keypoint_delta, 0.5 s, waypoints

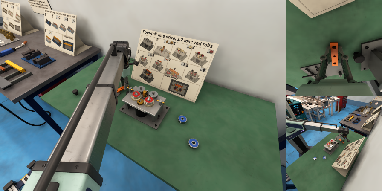R -126 527 589, -5 100 -7, 68 -1 -73, 20. Base. Camera 546, -2 72 69, 100 2 0

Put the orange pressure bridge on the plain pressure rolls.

R510416487513499484491500519
